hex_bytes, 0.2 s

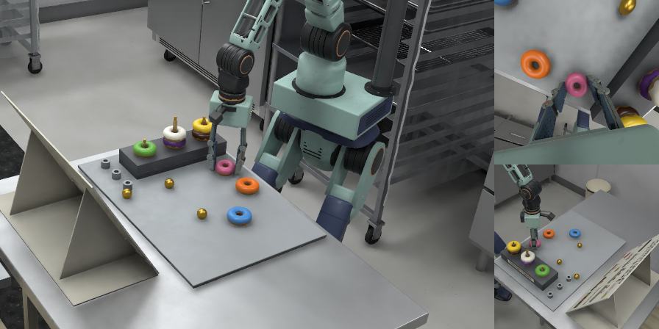R 48 1064 1731, 0 100 0, -98 0 17, 50. Base. Camera 1098, 5 52 85, 100 -9 0

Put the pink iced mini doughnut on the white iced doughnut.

8007FF80A800800800A3A800800800
